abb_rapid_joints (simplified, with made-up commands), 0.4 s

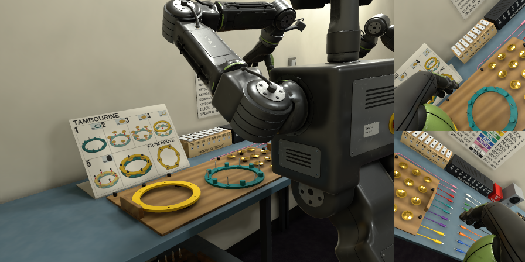R joints -49 79 95 122 94 -98 22, 309 -434 315, 0 0 -100, 100 0 0, 96, tips 15 -12 123, 21 106 124, 4 106 125, -13 107 122, -28 104 102. L joints 128 7 -83 105 93 -97 99, 354 -72 352, 0 0 -100, -100 0 0, 96, tips 15 12 123, 21 -106 124, 4 -106 125, -13 -107 122, -28 -104 102. Torso joints 399. Base. Camera -397 610 439, 84 -49 -22, -51 -86 -7
T_ROB_R: MoveAbsJ [-49.5,78.9,95.4,122.5,94.2,-97.9,21.7], v10, fine, tool0;
T_ROB_R: g_MoveTo 96.0;
T_ROB_R: Set_thumb [14.9,-12.0,123.1];
T_ROB_R: Set_index [21.1,105.6,124.2];
T_ROB_R: Set_middle [3.9,106.3,125.3];
T_ROB_R: Set_ring [-12.6,106.7,121.6];
T_ROB_R: Set_little [-28.2,104.4,102.2];
T_ROB_L: MoveAbsJ [127.7,6.6,-82.8,105.0,92.6,-96.9,98.7], v10, fine, tool0;
T_ROB_L: g_MoveTo 96.0;
T_ROB_L: Set_thumb [15.1,12.0,123.1];
T_ROB_L: Set_index [21.1,-105.7,124.2];
T_ROB_L: Set_middle [4.0,-106.2,125.3];
T_ROB_L: Set_ring [-12.5,-106.9,121.6];
T_ROB_L: Set_little [-28.1,-104.4,102.2];
Set_torso [399.4];
Set_base [0.0,0.0,0.0];

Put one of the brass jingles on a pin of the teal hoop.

T_ROB_R: g_MoveTo 92.6;
T_ROB_R: Set_index [18.1,105.6,124.2];
T_ROB_R: Set_middle [3.9,74.7,117.3];
T_ROB_R: Set_ring [-12.6,80.2,119.1];
T_ROB_R: Set_little [-27.1,91.3,106.2];
Set_base [-0.2,0.0,0.0];
